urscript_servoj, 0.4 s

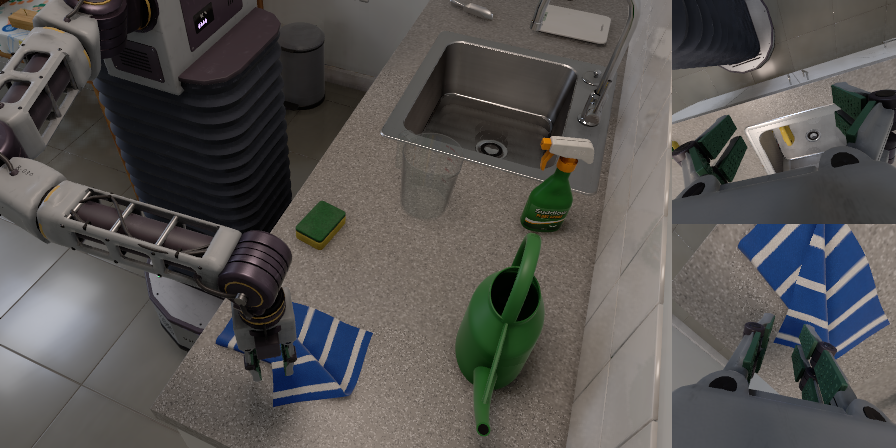R joints 71 79 -75 87 86 -86 62, 538 -578 990, 0 0 -100, 81 58 0, 35. L joints 89 81 -68 139 -74 104 -120, 349 281 1160, 0 1 -100, 0 100 1, 112. Torso joints 405. Camera 779 -889 1750, -26 60 -76, 91 41 1
servoj([1.2394, 1.3768, -1.3158, 1.5115, 1.5092, -1.4978, 1.0760]) # right
rq_move(175) # right
servoj([1.5526, 1.4186, -1.1864, 2.4325, -1.2985, 1.8089, -2.0964]) # left
rq_move(0) # left
set_torso([0.405])

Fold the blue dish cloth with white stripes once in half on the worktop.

servoj([1.1966, 1.3351, -1.3245, 1.4129, 1.5050, -1.4341, 1.1055]) # right
servoj([1.5528, 1.4200, -1.1861, 2.4336, -1.2977, 1.8089, -2.0965]) # left
